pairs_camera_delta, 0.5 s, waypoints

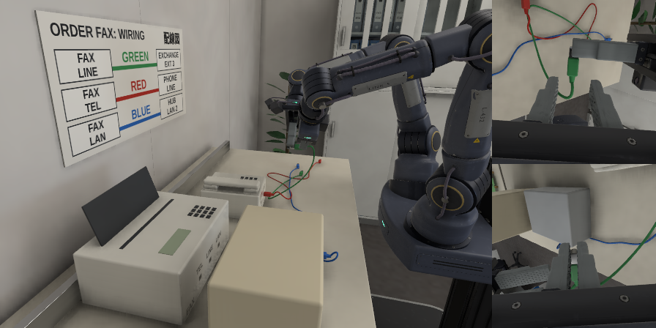R 131 -60 946, -18 90 -40, 16 43 89, 7. L 162 -69 893, 2 42 91, 19 -90 40, 34. Base. Camera 492, 2 -94 -34

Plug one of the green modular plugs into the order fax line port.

R: position x=+0 y=+0 z=+0 grip=-7 | L: position x=-1 y=+2 z=+4 rotation rx=+0.0 ry=+0.0 rz=+0.0 | base forward=+0 left=+0 turn_left=+0.0
